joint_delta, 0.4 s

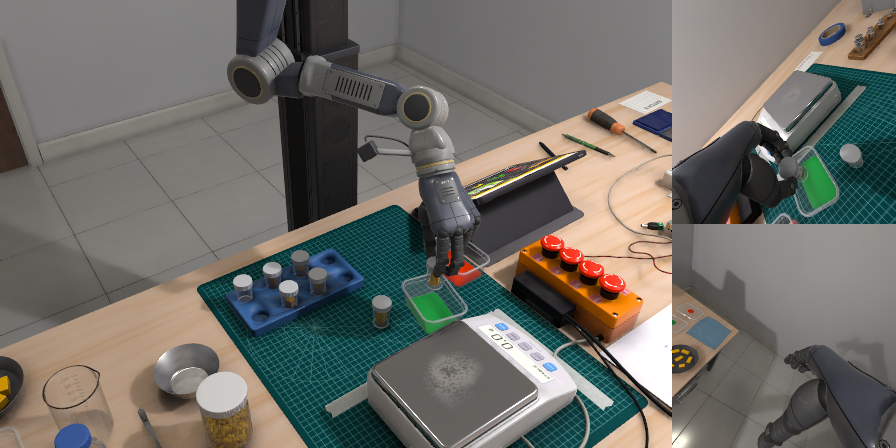R joints 10 84 -67 85 47 -97 62, 553 3 1234, 0 0 -100, 100 0 0, 96, tips 15 -12 123, 21 106 124, 4 106 125, -13 107 122, -28 104 102. L joints 73 -11 44 94 37 -59 -51, -14 519 866, 1 3 -100, -26 -97 -3, 25, tips 14 -26 124, 24 -66 125, 6 -66 126, -10 -43 56, -22 -42 51. Torso joints 742. Camera 526 1062 1516, -43 -67 -61, -83 55 -1

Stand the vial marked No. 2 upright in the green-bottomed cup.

R500500500501500500500500 L501484480482497550527485t501491498i499505498m500505498r500500501l500500500
